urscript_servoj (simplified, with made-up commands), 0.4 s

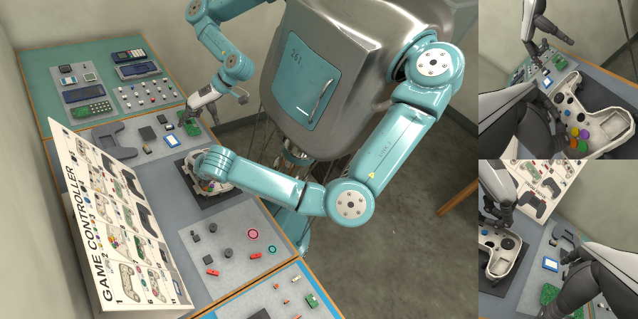R joints 41 42 -83 133 5 -102 100, 329 -161 69, 0 1 -100, 95 -31 0, 72, tips 15 -12 123, 15 105 124, 6 44 74. L joints 45 20 -63 84 70 -61 -43, 410 5 29, -1 -1 -100, 0 100 -1, 1, tips 17 -34 106, 18 -57 107, 6 -43 71. Torso joints 409. Base. Camera 687 462 756, -44 -49 -76, -84 52 15
right: servoj([0.7136, 0.7374, -1.4555, 2.3296, 0.0931, -1.7803, 1.7469])
right: rq_move(64)
right: set_thumb([0.015, -0.012, 0.123])
right: set_index([0.015, 0.105, 0.124])
right: set_middle([0.006, 0.044, 0.074])
left: servoj([0.7805, 0.3526, -1.1044, 1.4701, 1.2231, -1.0651, -0.7553])
left: rq_move(252)
left: set_thumb([0.017, -0.034, 0.106])
left: set_index([0.018, -0.057, 0.107])
left: set_middle([0.006, -0.043, 0.071])
set_torso([0.409])
set_base([0.000, 0.000, 0.0000])

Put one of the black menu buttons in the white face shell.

right: set_index([0.015, 0.106, 0.124])
left: servoj([0.7743, 0.3472, -1.1072, 1.4601, 1.2049, -1.0572, -0.7282])
left: rq_move(255)
left: set_thumb([0.017, -0.035, 0.106])
left: set_index([0.018, -0.056, 0.107])
